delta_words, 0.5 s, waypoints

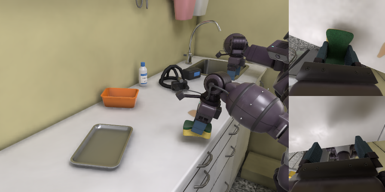R 484 411 1271, 0 100 0, 56 0 83, 94. L 192 435 758, -26 96 8, 29 0 96, 48. Camera 1358, 0 39 92, 100 0 0

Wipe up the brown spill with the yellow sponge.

R right 1 up 1 tipaway 0 L right 43 down 17 away 101 ccw 1 close 2
